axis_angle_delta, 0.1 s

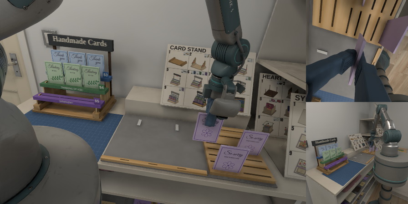R 227 -535 159, 6 -4 -100, -93 36 -7, 4. Base. Camera -216 -193 478, 86 -25 -45, -24 -97 8

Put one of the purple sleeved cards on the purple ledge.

position: 3.2 4.5 0.4; rotation: 0.93 0.37 -0.03 0.9; gripper: 0.0
base: 0.0 0.0 0.0
